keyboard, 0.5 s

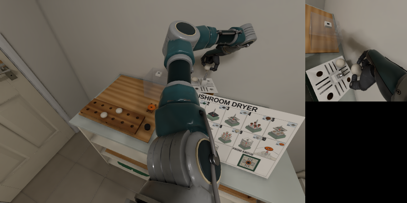R 317 354 620, -1 100 -1, -44 1 90, 22, tips 16 21 107, 17 72 108, 6 44 66, -10 42 59, -21 41 53. Base. Head -68 45. Camera 613, 0 71 70, 100 0 0

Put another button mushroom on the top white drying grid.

> d28 f38 s5 x15
